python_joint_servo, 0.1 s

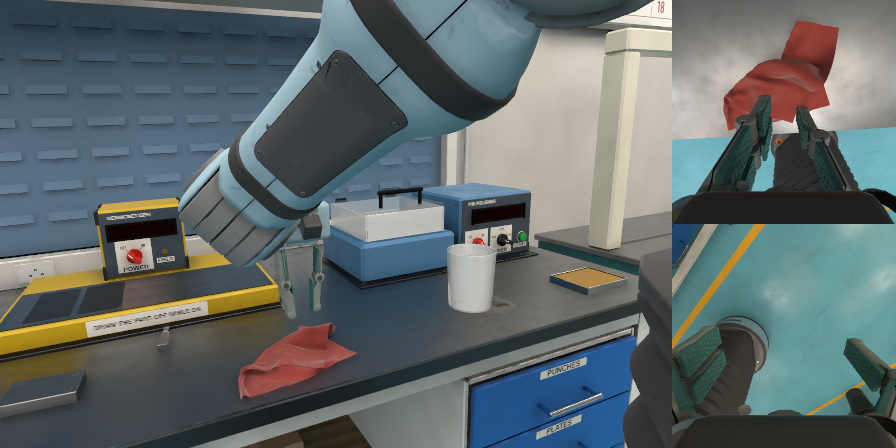R joints 68 21 46 9 -115 -16, 521 -387 201, 0 0 -100, 0 -100 0, 120. L joints 24 53 77 49 -106 30, 365 512 96, 0 0 -100, 66 -75 0, 27. Torso joints 363. Camera -171 233 339, 90 37 -21, 37 -93 -4
right.servo_j([1.188, 0.375, 0.803, 0.152, -2.012, -0.285])
right.gripper.move(0.120)
left.servo_j([0.424, 0.920, 1.335, 0.848, -1.846, 0.522])
left.gripper.move(0.027)
torso.move(0.363)

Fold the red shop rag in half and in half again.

right.servo_j([1.187, 0.375, 0.805, 0.152, -2.012, -0.284])
left.servo_j([0.407, 0.872, 1.327, 0.797, -1.819, 0.400])
